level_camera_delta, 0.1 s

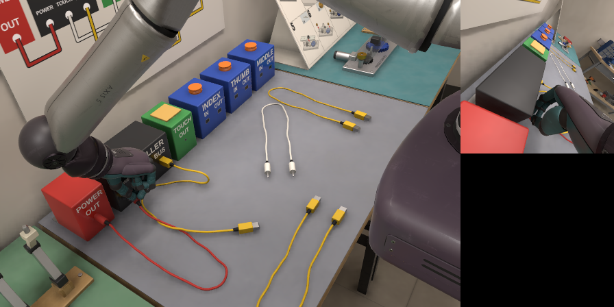R -228 546 552, -3 100 1, 65 2 76, 0, tips 15 42 123, 23 56 125, 6 54 125, -10 41 60, -21 41 55. Base. Camera 1394, -5 64 77, 100 8 0

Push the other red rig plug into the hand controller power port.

R496510474499481500500t500501500i499497499m500499500r500500500l500500500 B500500500
